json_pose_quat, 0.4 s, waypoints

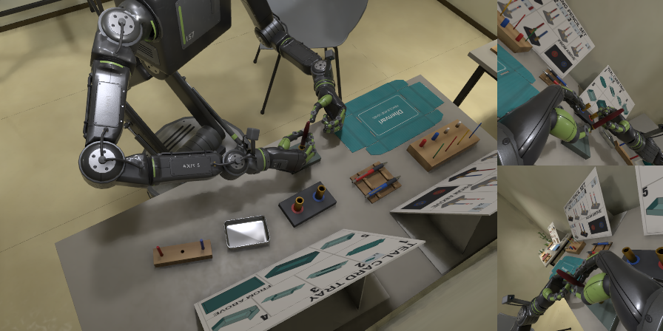R 491 -50 854, -10 98 -19, 99 9 -7, 9, tips 16 33 124, 24 57 125, 6 58 125, -10 43 56, -22 42 51. L 492 40 828, 0 -100 0, -100 0 0, 30, tips 15 -24 124, 24 -70 126, 6 -69 125, -10 -40 66, -21 -39 59. Base. Camera 714 -633 1640, -31 45 -84, 80 60 3
{"right": {"position": [0.491, -0.050, 0.854], "rotation": [0.486, -0.536, -0.557, -0.408], "gripper": 0.009, "thumb": [0.016, 0.033, 0.124], "index": [0.024, 0.057, 0.125], "middle": [0.006, 0.058, 0.125], "ring": [-0.010, 0.043, 0.056], "little": [-0.022, 0.042, 0.051]}, "left": {"position": [0.492, 0.040, 0.828], "rotation": [0.500, 0.501, -0.498, 0.501], "gripper": 0.030, "thumb": [0.015, -0.024, 0.124], "index": [0.024, -0.070, 0.126], "middle": [0.006, -0.069, 0.125], "ring": [-0.010, -0.040, 0.066], "little": [-0.021, -0.039, 0.059]}, "base": [0.000, 0.000, 0.000]}

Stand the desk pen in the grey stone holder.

{"right": {"rotation": [0.486, -0.536, -0.557, -0.407], "gripper": 0.008, "thumb": [0.016, 0.032, 0.124], "index": [0.024, 0.058, 0.125], "middle": [0.006, 0.059, 0.125], "little": [-0.021, 0.041, 0.052]}, "left": {"gripper": 0.031, "thumb": [0.015, -0.023, 0.125], "middle": [0.006, -0.070, 0.125]}}
